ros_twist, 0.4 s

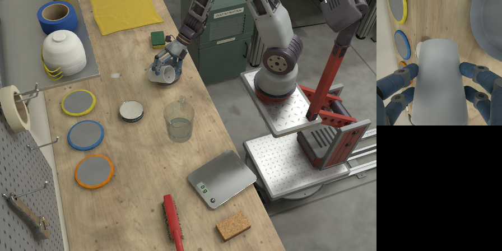R 656 -204 127, 67 26 -69, -68 -14 -72, 51, tips 18 -33 146, 18 33 146, -18 39 147, -18 -39 146. Camera 914 902 1318, -19 -55 -81, -95 32 0

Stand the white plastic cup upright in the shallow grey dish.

twist: {linear: {x: -0.027, y: -0.077, z: 0.016}, angular: {x: 0.81, y: 0.15, z: -0.74}}
gripper: {position: 0.036}
thumb: {thumb_x: 0.000, thumb_y: 0.000, thumb_z: 0.000}
index: {index_x: 0.000, index_y: 0.000, index_z: 0.000}
middle: {middle_x: 0.000, middle_y: 0.000, middle_z: 0.000}
ring: {ring_x: 0.000, ring_y: 0.000, ring_z: 0.000}
